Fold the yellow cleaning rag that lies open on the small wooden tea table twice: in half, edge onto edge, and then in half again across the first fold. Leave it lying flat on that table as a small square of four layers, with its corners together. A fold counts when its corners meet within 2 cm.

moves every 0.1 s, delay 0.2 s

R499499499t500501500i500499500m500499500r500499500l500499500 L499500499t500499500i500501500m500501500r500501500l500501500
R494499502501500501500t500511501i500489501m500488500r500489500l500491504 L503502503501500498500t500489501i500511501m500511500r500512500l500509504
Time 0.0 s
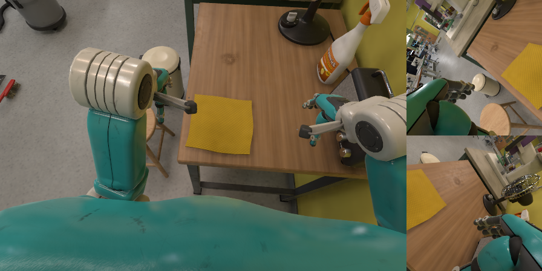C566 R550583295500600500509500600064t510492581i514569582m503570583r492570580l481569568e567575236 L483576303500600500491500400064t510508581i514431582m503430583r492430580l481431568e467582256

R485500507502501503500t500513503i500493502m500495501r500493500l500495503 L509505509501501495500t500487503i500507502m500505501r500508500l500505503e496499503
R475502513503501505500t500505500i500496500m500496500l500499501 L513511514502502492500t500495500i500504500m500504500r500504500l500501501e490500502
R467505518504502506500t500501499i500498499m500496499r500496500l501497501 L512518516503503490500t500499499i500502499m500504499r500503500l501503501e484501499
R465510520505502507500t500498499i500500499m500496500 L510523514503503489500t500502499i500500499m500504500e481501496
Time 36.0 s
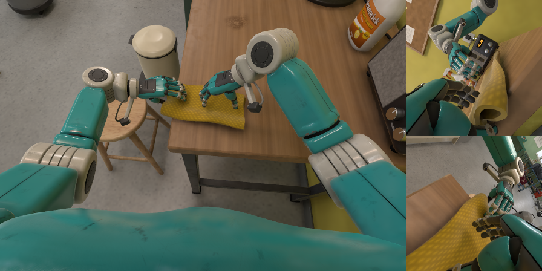C566 R510592313508600497403509523060t510497583i514567583m503567583r492565581l482565569e551569268 L484601321561578512421561501034t510491582i514448583m502447583r492446580l482446572e449573269

R527485493499519503500 L500495498t500496500i500505500m500505500r500505500
R528488492499519503500 Lt500496500i500505500m500505500r500505500l500504500
R529489492499519503500 L500498499t500496500i500505500m500505500r500505500l500505500
R529490492498519503500 Lt500495500i500505500m500506500r500505500l500505500
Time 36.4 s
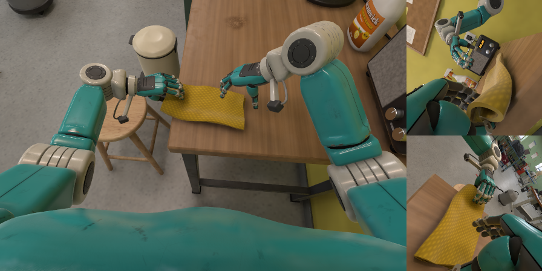C566 R522585310501600494414504552060t510496582i514566583m502566583r492566581l482566569e559571262 L484599321561578512421561501023t510486582i514454583m502454583r492453580l481451572e448573268

R529492492498519503500 Lt500495500i500506500m500506500r500505500l500505500
R529493491499519504500 Lt500495500i500506500m500506500r500505500l500506500
R529494491499519504500 Lt500495500i500506500m500506500r500505500l500506500
R530494492499519503500 Lt500494500i500506500m500506500r500505500l501506500
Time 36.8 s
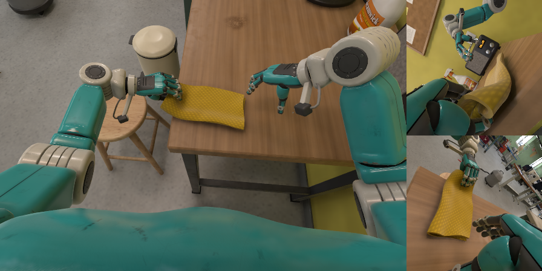C566 R533581307494600493432501573060t510496582i514566583m502566583r492566581l482566569e565571254 L484599321561578512421561501011t510482582i514461583m502461583r492459580l481458572e448573269

R530495492499519503500 Lt500493499i500507499m500506499r500505500l501506500
R528495492499519503500 Lt500491499i500508498m500507499r500505500l500506500
R526496492499518503500 Lt500493499i500508497m500507499r500505500l500506500
R523497493499515502500 L501497498500501502500t501487497i499507498m501504498r500507500
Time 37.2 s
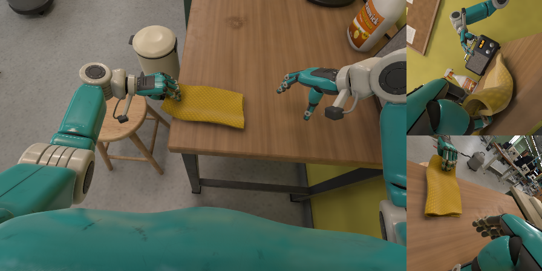C566 R544580304488599494451500587060t510496582i514566583m502566583r492566581l482566569e569571248 L484599321561578512421561501007t510481583i515464584m502465584r492465581l482465572e448573269

R518498494499511502500 L503493498500501505500t502476491i497512495m501507496
R511498496499507501500e500502497 L504491498501502508500t504467484i496517492m502509494r500504499
L505491498501502510500t504466483i496518491m502510494l501501500
R501499499 L504493499500502508500
